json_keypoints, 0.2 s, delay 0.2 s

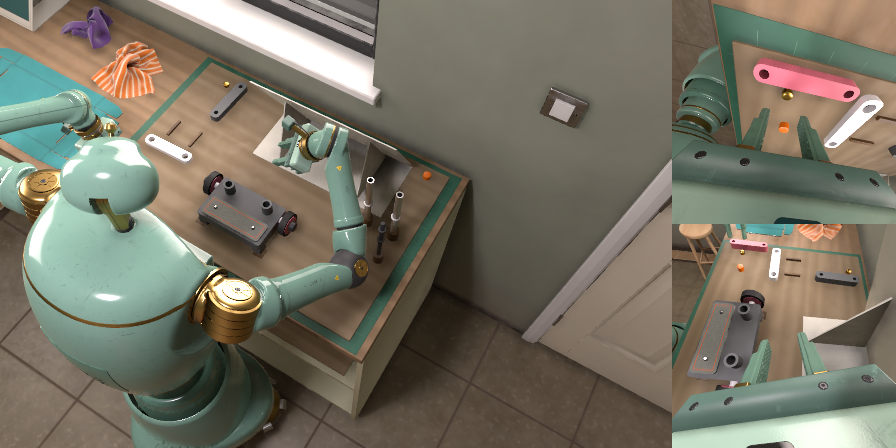R 529 -46 990, -4 72 -70, 95 25 21, 38. L 331 364 878, 0 -34 -94, 100 0 0, 40. Base. Camera -167 -631 2248, 41 25 -88, 52 -85 0
{"right": {"points": [533.4, -132.2, 1073.3, 501.5, -53.5, 983.7, 556.3, -38.9, 995.7]}, "left": {"points": [330.7, 404.9, 990.3, 361.1, 363.8, 877.6, 301.3, 363.6, 877.5]}, "base": [0.0, 0.0, 0.000]}

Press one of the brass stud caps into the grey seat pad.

{"right": {"points": [533.6, -132.4, 1073.1, 501.7, -53.7, 983.5, 556.5, -39.1, 995.6]}, "left": {"points": [331.1, 404.3, 979.4, 361.6, 363.5, 866.7, 301.7, 363.4, 866.4]}, "base": [0.0, -0.1, 0.000]}
